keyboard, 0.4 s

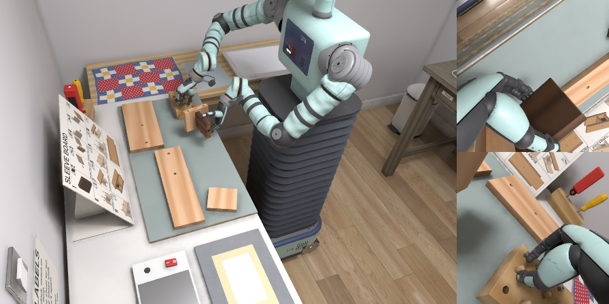R -138 924 1218, 0 100 0, -94 0 -34, 8, tips 13 25 105, 13 53 105, 5 37 63. L -50 898 1050, -81 1 -59, -5 -100 5, 64, tips 12 2 104, 17 -74 105, 3 -75 105. Base. Camera 1867, 3 70 71, 100 -5 0

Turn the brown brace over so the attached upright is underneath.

R> x1 L> d2 s6 k13 e1 l7 x15
